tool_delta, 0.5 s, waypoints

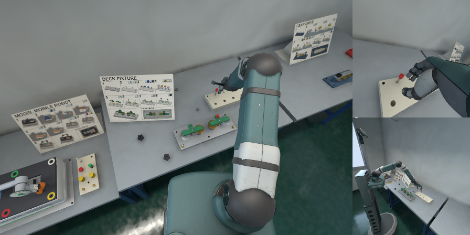R 278 803 707, -17 98 12, 44 -3 90, 29, tips 15 24 124, 24 69 125, 6 69 125. Base. Head 2 58. Camera 947, 0 85 53, 100 0 0

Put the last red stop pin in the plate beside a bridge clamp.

R510545519498507508501t500500500i500500500m500501500 B500500500 E500499
